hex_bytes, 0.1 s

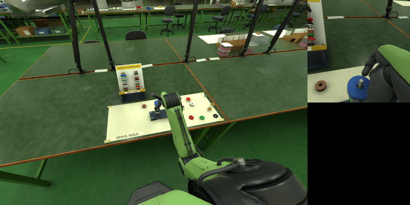R 23 531 471, -41 90 16, 37 0 93, 31, tips 15 16 107, 16 78 107, 7 45 63, -10 42 56. Base. Head -18 48. Camera 663, 0 74 67, 100 0 0

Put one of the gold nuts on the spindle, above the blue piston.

7D480E75E7D67F284BAD88008008008008008008007FE81F8007F8811800800800800800
